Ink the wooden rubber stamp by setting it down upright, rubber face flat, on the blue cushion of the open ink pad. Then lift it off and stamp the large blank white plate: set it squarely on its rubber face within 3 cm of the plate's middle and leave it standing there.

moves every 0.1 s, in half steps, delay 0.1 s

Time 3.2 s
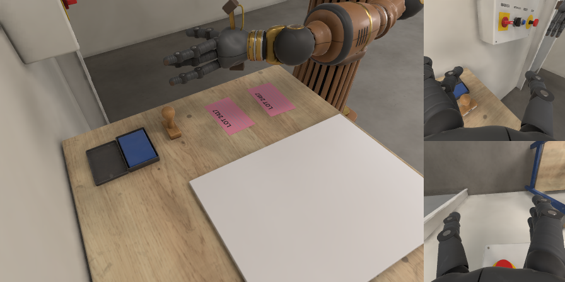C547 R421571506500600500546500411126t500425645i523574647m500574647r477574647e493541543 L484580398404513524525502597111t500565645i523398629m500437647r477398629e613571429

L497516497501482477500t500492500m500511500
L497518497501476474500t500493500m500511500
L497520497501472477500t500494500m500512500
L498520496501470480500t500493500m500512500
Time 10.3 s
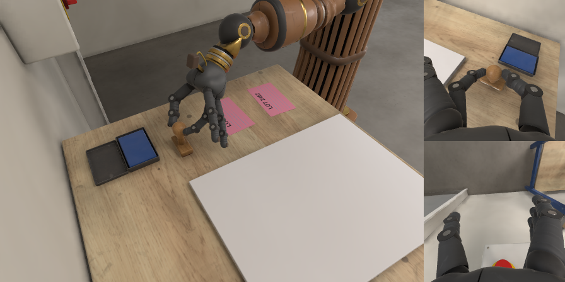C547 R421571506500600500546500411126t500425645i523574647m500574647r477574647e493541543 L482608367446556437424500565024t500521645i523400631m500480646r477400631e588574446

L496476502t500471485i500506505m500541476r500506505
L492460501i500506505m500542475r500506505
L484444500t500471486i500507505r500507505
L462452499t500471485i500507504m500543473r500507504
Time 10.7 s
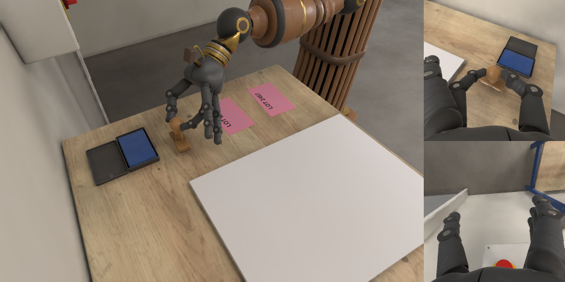C547 R421571506500600500546500411126t500425645i523574647m500574647r477574647e493541543 L480601367446556437424500565022t500520644i523406636m500480646r477406636e585573446

R501500498 L433476495t500470485i500507504m500544473r500507504
L417494495500502497500i500507504r500507504
L418500498i500507504r500507504
L435502499i500507504r500507504
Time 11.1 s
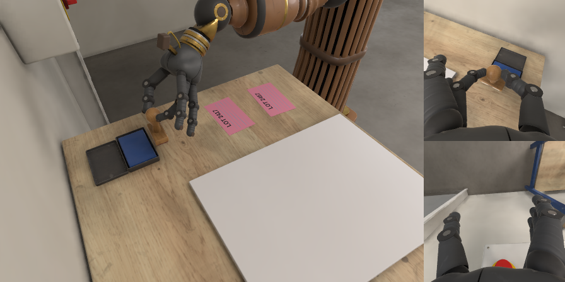C547 R421571506500600500546500411126t500425645i523574647m500574647r477574647e493541543 L465597366446556437425501566022t500520644i523415641m500480646r477415641e569565444

L456500499
L477498499
hold
hold
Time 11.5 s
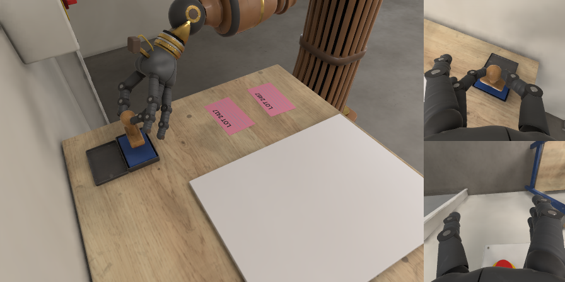C547 R421571506500600500546500411126t500425645i523574647m500574647r477574647e493541543 L456597366446556437425501566022t500520644i523420645m500480646r477420645e563560443

hold
L500502500
L500512500500500503500
L500524500
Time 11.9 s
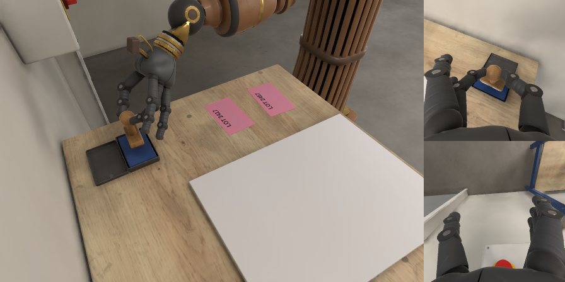C547 R421571506500600500546500411126t500425645i523574647m500574647r477574647e493541543 L456598366445556437425500566022t500520644i523420645m500480646r477420645e563560443

L500528500
L500522500
L500516500
L500512500
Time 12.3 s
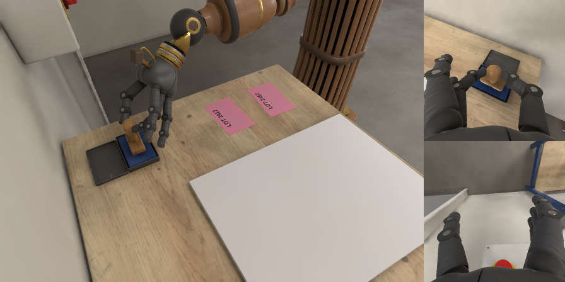C547 R421571506500600500546500411126t500425645i523574647m500574647r477574647e493541543 L456604365445556437425500566022t500520644i523420645m500480646r477420645e562559443

L500506500
R502498501
L502504501
L501504498
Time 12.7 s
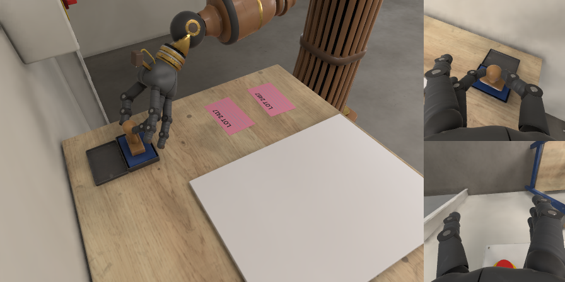C547 R421571507500600500546500411126t500425645i523574647m500574647r477574647e493541543 L456604366445555437425500566022t500520644i523420645m500480646r477420645e562559443

hold
L503502500
L503486500
L507466498
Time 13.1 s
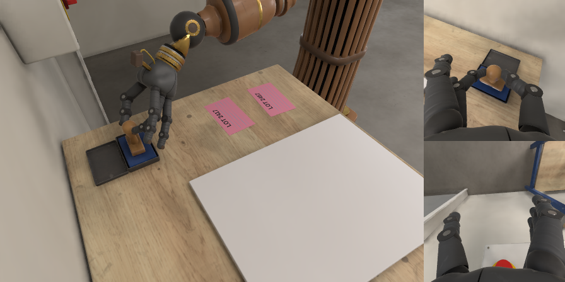C547 R421571506500600500546500411126t500425645i523574647m500574647r477574647e493541543 L456603365445556437425500566022t500520644i523420645m500480646r477420645e562560443

L526448488
L551446480
R503498503 L575466474
L590488466
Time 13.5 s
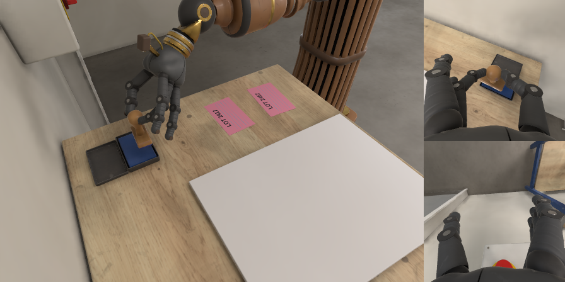C547 R421571506500600500546500411126t500425645i523574647m500574647r477574647e493541543 L466594362445556437425500566022t500520644i523420645m500480646r477420645e572565441

L596498461
L598500460
R500500500 L598502462
L598500462
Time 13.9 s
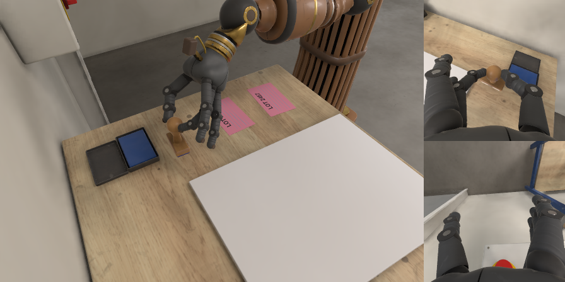C547 R421571506500600500546500411126t500425645i523574647m500574647r477574647e493541543 L488594353445556438425500566022t500520644i523420645m500480646r477420645e592571434

L596500461
L596500461
L598500462
L598500462
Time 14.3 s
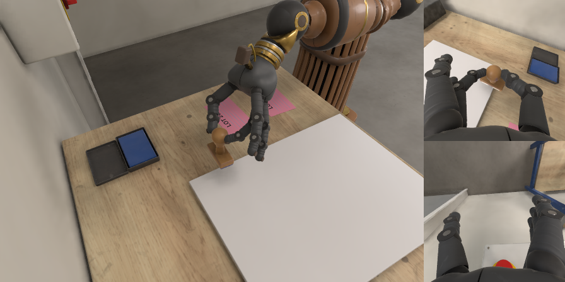C547 R421571506500600500546500411126t500425645i523574647m500574647r477574647e493541543 L509594345445556438425500566022t500520644i523420645m500480646r477420645e615569425

L596500461
R502498501 L598500462
L599500464
R502498501 L598500462
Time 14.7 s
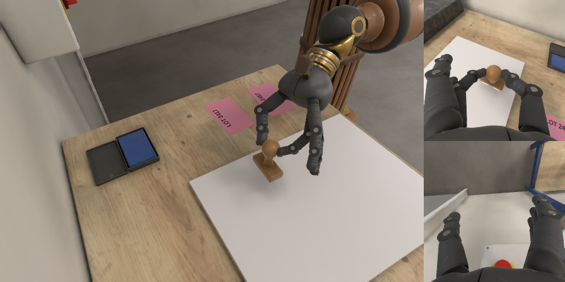C547 R421571506500600500546500411126t500425645i523574647m500574647r477574647e493541543 L531594337445556437425500566022t500520644i523420645m500480646r477420645e638558415

R499500502 L589502463
L578506467
L556514477
L534520487
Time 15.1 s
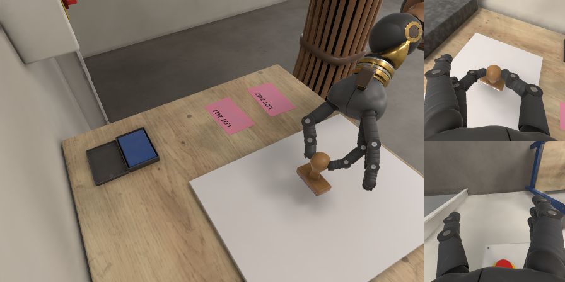C547 R421571506500600500546500411126t500425645i523574647m500574647r477574647e493541543 L548596330445556438425499566022t500520644i523420645m500480646r477420645e652543408

L518514494
L510504498
L503500500
hold
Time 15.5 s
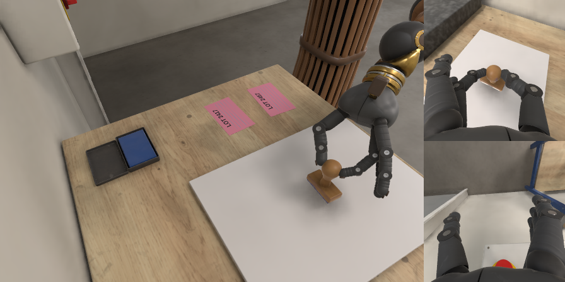C547 R421571506500600500546500411126t500425645i523574647m500574647r477574647e493541543 L550598329445556437425500566022t500520644i523420645m500480646r477420645e653542408

L500502500
L502512501
L500524503
L500526503
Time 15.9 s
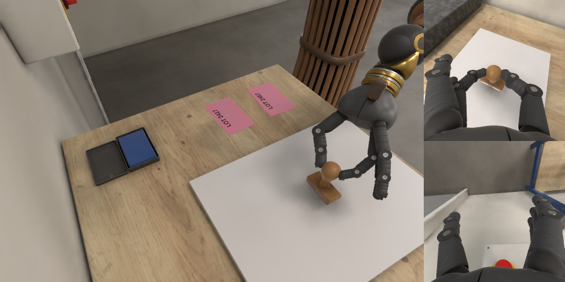C547 R421571506500600500546500411126t500425645i523574647m500574647r477574647e493541543 L550601329445556438425500566022t500520644i523420645m500480646r477420645e652545409

L500522500t500471486i500501500m500545472r500501500
L500516500
L502512501
L502506501
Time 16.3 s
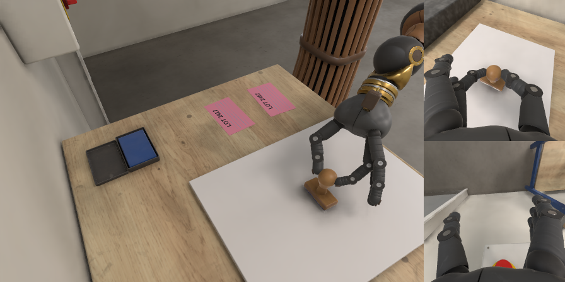C547 R421571506500600500546500411126t500425645i523574647m500574647r477574647e493541543 L550605329445555437425500566022t500520644i523422645m500480646r477422645e650548412

L502504501501500498500
hold
hold
Lt500477490i500501500m500536481r500501500
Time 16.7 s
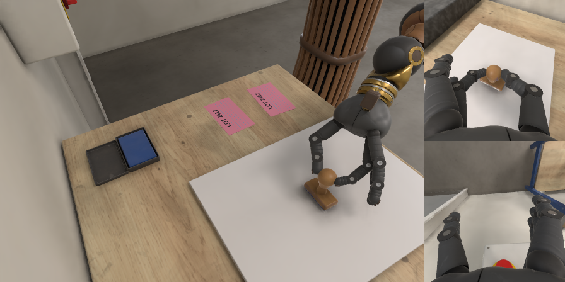C547 R421571506500600500546500411126t500425645i523574647m500574647r477574647e493541543 L550605329445556438425500566022t500520644i523421645m500480646r477421645e650548412

Lt500492498i500501500m500513496r500501500
L503502500t500501500i500499500m500499500r500499500
L503500500t500502500i500499500m500498500r500499500
Lt500503500m500497500
L502498501t500504500m500497500
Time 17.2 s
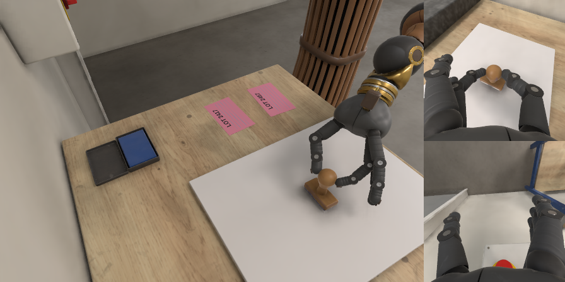C547 R421571506500600500546500411126t500425645i523574647m500574647r477574647e493541543 L550605329445556438425500566028t500523645i523421645m500477646r477421645e651548411

L508490509t500514500i500489494m500488500r500489494
L513480519t500522500i500485491m500481500r500485491
L511466530t500524500i500481488m500478500r500481488
L506452542i500487491r500487491
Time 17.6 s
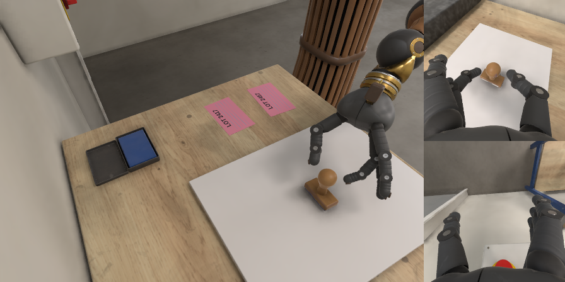C547 R421571506500600500546500411126t500425645i523574647m500574647r477574647e493541543 L552601333446556438425500566061t500539645i523408637m500461647r477408637e655541409

L494442550t500510500i500490493r500490493
L483440551
L481452541i500497497r500497497
L487466528
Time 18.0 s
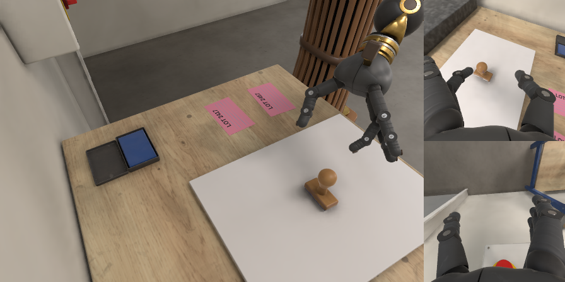C547 R421571507500600500546500411126t500425645i523574647m500574647r477574647e493541543 L549589344445556438425500566079t500549645i523400631m500453646r477400631e659528403

R500498500 L494482513i500497497r500497497
R500498497 L502494501i500498498r500498498
hold
R501500498
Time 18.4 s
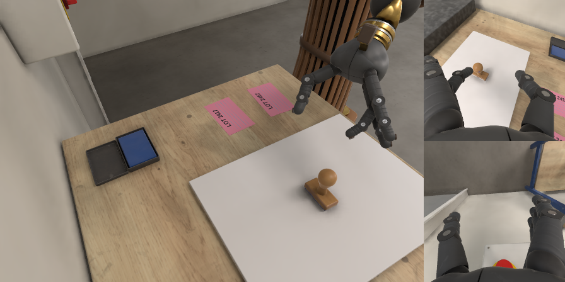C547 R421571506500600500546500411126t500425645i523574647m500574647r477574647e493541543 L549587345445556438425500566079t500549645i523402633m500452646r477402633e659525401

hold
Li500497498r500497498
L499500502
Li500496496r500496496
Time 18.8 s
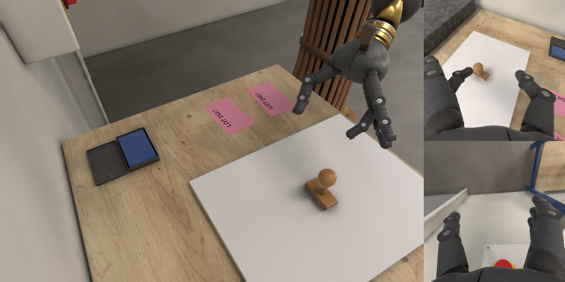C547 R421571506500600500546500411126t500425645i523574647m500574647r477574647e493541543 L549587345445556438425500566079t500549645i523401632m500452646r477401632e659525401

Li500497497r500497497
hold
hold
hold
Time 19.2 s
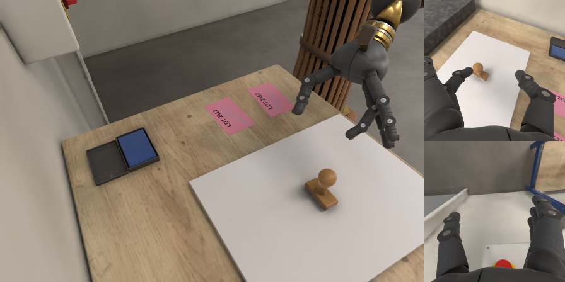C547 R421571506500600500546500411126t500425645i523574647m500574647r477574647e493541543 L549587345445556438425500566079t500549645i523398630m500452646r477398630e659526402

hold
hold
hold
hold
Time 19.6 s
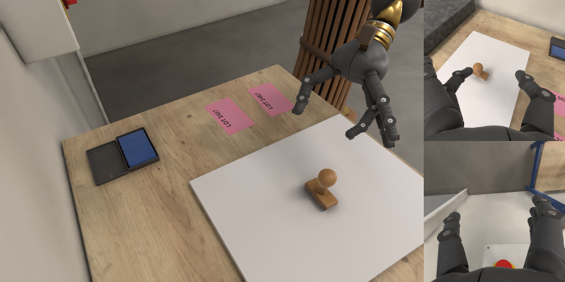C547 R421571506500600500546500411126t500425645i523574647m500574647r477574647e493541543 L549587345445556438425500566079t500549645i523398629m500452646r477398629e659526402

hold
hold
hold
hold
hold
hold
hold
hold
hold
hold
hold
hold
R502498501 L502498501
hold
R502498501 L502498501
R497500503 L497500500
L494500500
hold
hold
hold
L506498500
hold
hold
hold
L500500500
hold
hold
hold
hold
hold
hold
hold
hold
hold
hold
hold
hold
hold
hold
hold
hold
hold
L502498501
hold
L501500498
hold
hold
hold
L499500502
hold
hold
hold
hold
hold
hold
hold
hold
hold
hold
hold
hold
hold
hold
hold
hold
hold
L502498501
R503498503
L502498501
L499500502
hold
hold
hold
R502498501 L503498500
R501498498 L504498498
hold
hold
hold
hold
R502498501 L502498501
hold
hold
hold
hold
hold
hold
hold
hold
hold
hold
hold
hold
hold
hold
R502498501
L502498501
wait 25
R503498503 L502498501
R499500504 L496500502
hold
hold
hold
hold
hold
hold
R501500498
done
